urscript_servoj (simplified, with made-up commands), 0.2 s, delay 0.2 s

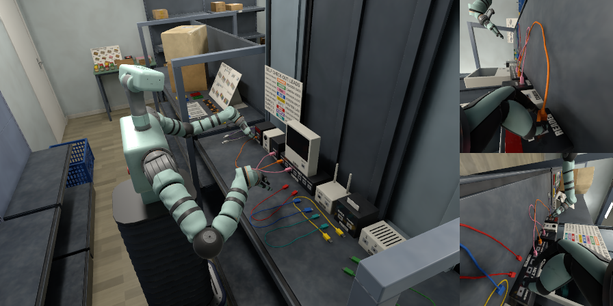R joints 14 68 -16 131 71 -57 -23, 436 -257 118, 67 -18 -72, 25 97 0, 14, tips 13 21 104, 13 58 106, 6 36 62. L joints 39 33 -6 67 99 -80 -84, 615 270 44, 65 -5 -75, 6 100 -2, 5, tips 13 -27 104, 13 -51 105, 5 -38 53. Torso joints 388. Base. Camera -10 -1087 882, 27 80 -53, 93 -36 -7
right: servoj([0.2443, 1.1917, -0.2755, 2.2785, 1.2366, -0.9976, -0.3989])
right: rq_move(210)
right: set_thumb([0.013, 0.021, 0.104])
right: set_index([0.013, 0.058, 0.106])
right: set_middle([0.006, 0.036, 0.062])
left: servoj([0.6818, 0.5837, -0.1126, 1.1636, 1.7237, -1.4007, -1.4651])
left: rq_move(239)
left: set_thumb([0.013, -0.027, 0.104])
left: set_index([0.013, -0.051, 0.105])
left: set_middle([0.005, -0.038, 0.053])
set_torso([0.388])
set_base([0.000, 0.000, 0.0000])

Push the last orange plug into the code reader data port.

right: servoj([0.2484, 1.1897, -0.2787, 2.2744, 1.2378, -0.9986, -0.4005])
right: set_thumb([0.013, 0.020, 0.104])
right: set_index([0.013, 0.058, 0.105])
right: set_middle([0.005, 0.037, 0.062])
left: servoj([0.7042, 0.5765, -0.1134, 1.1246, 1.7220, -1.3981, -1.4846])
left: rq_move(255)
left: set_thumb([0.013, -0.034, 0.103])
left: set_index([0.014, -0.044, 0.103])
